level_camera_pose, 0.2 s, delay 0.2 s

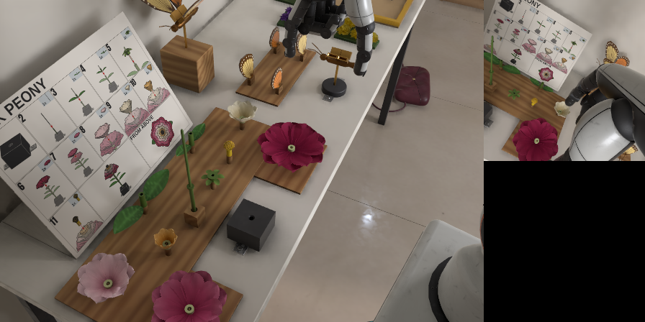R 145 509 730, -4 99 -15, -89 3 45, 75, tips 22 0 177, 21 132 178, 8 62 106, -14 57 94, -30 56 85. Camera 1540, 0 73 68, 100 0 0
R536627432496599485411503545075t500500500i500500500m500500500r500500500l500500500

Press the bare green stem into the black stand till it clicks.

R516636425492596475407502537053t499515500i500481500
